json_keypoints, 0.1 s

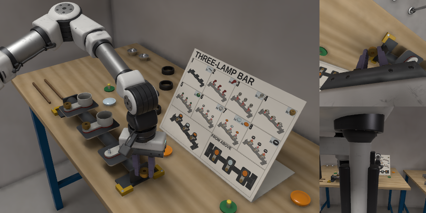R 589 -250 83, 0 -1 -100, -67 74 0, 26. Base. Camera 233 -810 711, 50 68 -54, 80 -59 -1
{"arm": {"points": [589.6, -249.4, 202.5, 604.9, -267.5, 82.6, 573.7, -233.2, 82.4]}, "base": [0.0, 0.0, 0.000]}

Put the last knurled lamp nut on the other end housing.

{"arm": {"points": [583.5, -212.7, 226.4, 591.0, -218.7, 106.4, 573.8, -207.5, 106.5]}, "base": [-0.1, -0.1, 0.000]}
